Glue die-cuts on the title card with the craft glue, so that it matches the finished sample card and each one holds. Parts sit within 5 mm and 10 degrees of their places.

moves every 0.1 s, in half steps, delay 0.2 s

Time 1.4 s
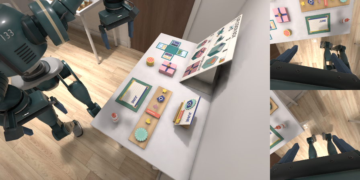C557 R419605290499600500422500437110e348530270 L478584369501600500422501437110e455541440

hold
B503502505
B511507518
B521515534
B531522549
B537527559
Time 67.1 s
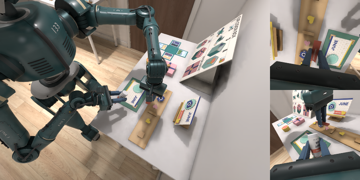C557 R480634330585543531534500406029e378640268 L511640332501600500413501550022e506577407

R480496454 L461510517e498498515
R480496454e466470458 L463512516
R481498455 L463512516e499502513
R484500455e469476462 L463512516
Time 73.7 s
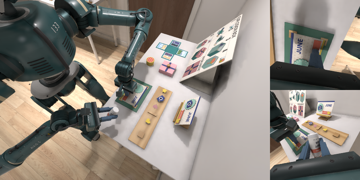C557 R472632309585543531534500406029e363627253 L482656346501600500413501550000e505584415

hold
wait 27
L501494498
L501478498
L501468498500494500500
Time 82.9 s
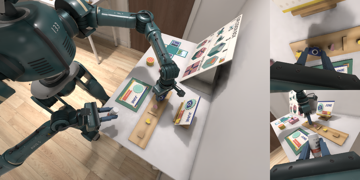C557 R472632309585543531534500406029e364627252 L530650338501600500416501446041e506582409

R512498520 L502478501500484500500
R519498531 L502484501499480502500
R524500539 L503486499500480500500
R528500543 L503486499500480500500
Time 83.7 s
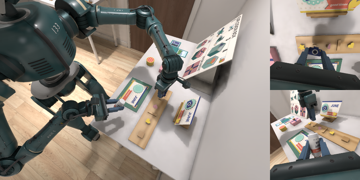C557 R480632322585543531534500406029e378638264 L530641338501600500432501427041e506578410

R527500545 L505492498500480500500
R530500544 L506494501500480500500
R532500545 L507494504500480500500
R531500543 L507494504500480500500
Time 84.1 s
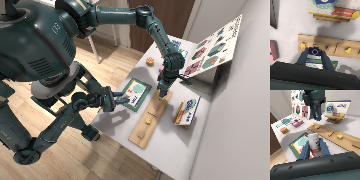C557 R487633332585543531534500406029e388642274 L532639338501600500444501417041e506577409

R531500543 L508494502500480500500
R533500544 L508496502500480500500
R534500542 L509498500500480500500
R531502543 L509498500500480500500
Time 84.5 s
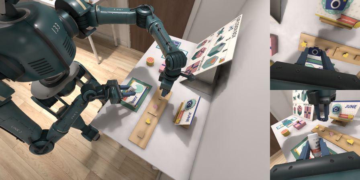C557 R494633342585543531534500406029e396643283 L533637339501600500458501409041e506577409

R531504543 L506498501500482500500e499492497
R532504541e532494534 L506500501500486500500
R530506540 L504502500500490500500e501498498
R530510540
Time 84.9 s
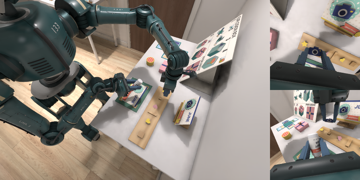C557 R501633352585543531534500406029e403641291 L535637339500600501471501404041e506577409

R530508540
R528516536 L499498502500500500500
R526520531e512488527
R520516525
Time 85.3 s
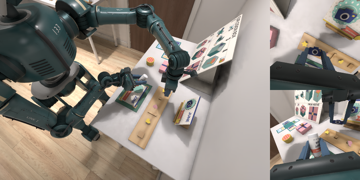C557 R508636361585543531534500406029e409642299 L536637339500600501474501403041e506576408

R514512519
hold
R502502501
hold
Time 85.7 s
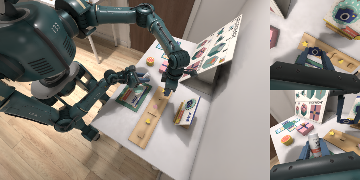C557 R513639366585543531534500406029e411640303 L536637339500600501474501403041e506576408

L500500500
R500500500500500500505
R500504500
R500508500
R501512498
R500512500
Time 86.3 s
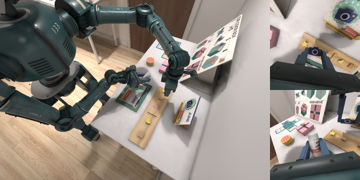C557 R513640366585543531534500406028e411640303 L536637339500600501474501403041e506576408

R500510500
R500510500
R500510500
R500508500
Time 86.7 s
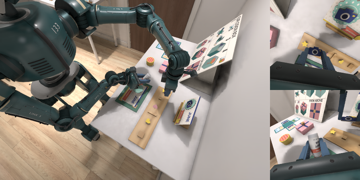C557 R513642366585543531534500406028e410641303 L536637339500600501474501403041e506576408

R500504500
hold
hold
hold
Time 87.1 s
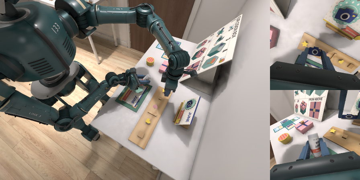C557 R513643366585543531534500406028e409641303 L536637339500600501474501403041e506576408

R499494497
R498486495
R497486489
R497492485
R498498483
R497502485
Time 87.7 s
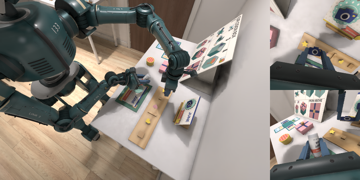C557 R512641364585543531534500406028e409641301 L536637339500600501474501403041e506576408

R496508491
R497508496
R500508500
R500508500
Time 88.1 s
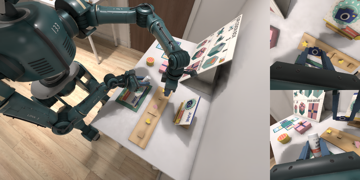C557 R512642361585543531534500406028e408641299 L536637339500600501474501403041e506576408

R499506502
hold
hold
R500500500
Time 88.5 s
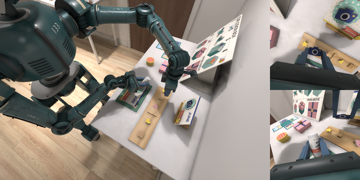C557 R511643361585543531534500406028e408641299 L536637339500600501474501403041e506576408

R500494500
R500488500
R497482498
R493480496
R484480491
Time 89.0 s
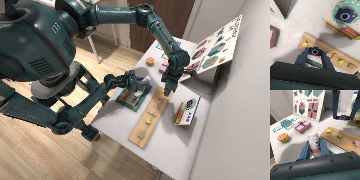C557 R511641361585543531534500406028e408641299 L536637339500600501474501403041e506576408

R477482487
R477486485
R480490487
R489496491
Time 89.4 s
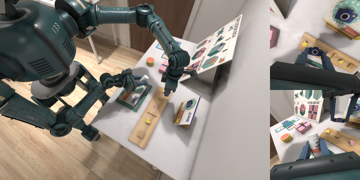C557 R507637358585543531534500406028e406642296 L536637339500600501474501403041e506576408

hold
R500500500
hold
R498500499500500500509
R491498491
R483494477
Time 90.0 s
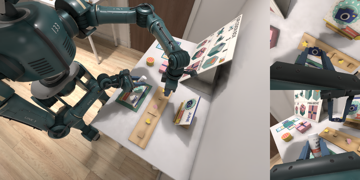C557 R505637357585543531534500406028e405642295 L536637339500600501474501403041e506576408

R476490466e484500463
R472490459 L497500501
R470490456 L491500504
R466492454 L481500510
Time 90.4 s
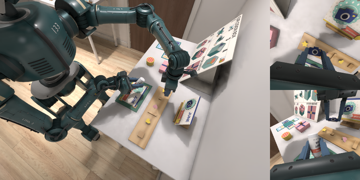C557 R501635352585543531534500406029e401643288 L536637339500600501474501403041e506576409

R467494452 L471500516
R469494453 L462504518
R469496453 L459506521
R467496452 L458508522
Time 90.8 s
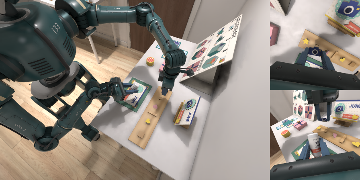C557 R494633341585543531534500406029e394642279 L531637342501600501474501403041e506576414

R467496452 L459510521500502500500
R467498449 L460512519
R468500450 L461514517
R468500450 L461514517
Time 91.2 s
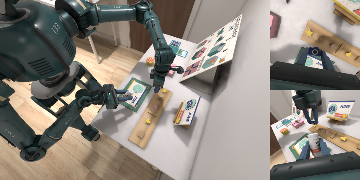C557 R486633330585543531534500406029e384640269 L521639346501600501473501404041e505577421

R467498452 L463516516
R467498449 L463516516499502502500
R467500452 L463514516
R468502455 L463516516
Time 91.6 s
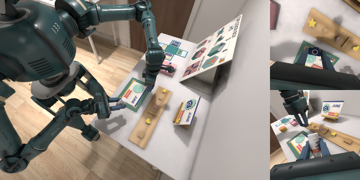C557 R479632319585543531534500406029e373635260 L513643350501600500473501404041e504579425

R472502464e458466465 L463520516502500501500
R481500473 L464524514
R492500486 L467528514
L471528511
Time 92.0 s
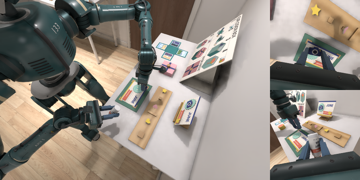C557 R472633310585543531534500406029e364628252 L504647354500600501472501404041e503581429

R500500500 L475522509e497502505
Re499500502 L483516506
L491508504
hold
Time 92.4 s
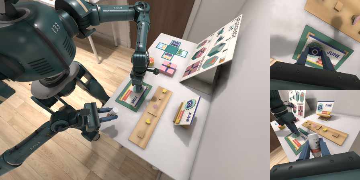C557 R472632309585543531534500406029e363627252 L498652356500600501472501404041e502582430

L500498500
hold
L500502500
L502504501500498500500
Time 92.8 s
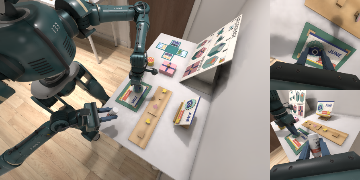C557 R471632309585543531534500406029e363627252 L498653356500600501472501404041e502583430

L501506503500496500500
L501508503500496500500
L500510500
L500510500
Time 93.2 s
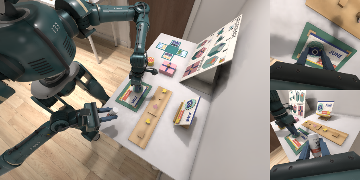C557 R471633309585543531534500406029e363627252 L498654357500600501474501403041e502583430

L500508500
hold
L501504498
hold
